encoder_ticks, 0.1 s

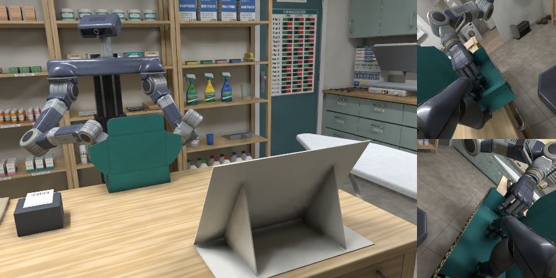R joints 28 54 -69 79 78 -75 -51, 481 -20 877, 1 1 -100, 0 100 1, 62, tips 15 7 124, 21 84 125, 4 83 125, -13 85 122, -27 87 109. L joints 30 41 -37 79 67 -101 -66, 480 128 892, -4 -8 -100, -3 100 -7, 10, tips 15 -39 121, 20 -63 124, 4 -65 122, -12 -65 121, -27 -69 109. Torso joints 579. Base. Camera 1774 -190 1347, -90 36 -25, 38 92 -3
2366,2662,1265,2947,2939,1193,1472,62,15,7,124,21,84,125,4,83,125,-13,85,122,-27,87,109,2386,2515,1625,2943,2809,901,1299,10,15,-39,121,20,-63,124,4,-65,122,-12,-65,121,-27,-69,109,579,0,0,2048

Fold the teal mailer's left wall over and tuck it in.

2363,2656,1259,2936,2934,1197,1464,60,15,10,124,21,85,126,4,83,125,-13,85,122,-27,87,109,2343,2563,1617,2861,2816,870,1339,0,17,-54,115,20,-54,121,4,-64,122,-12,-64,121,-27,-69,109,578,0,0,2048
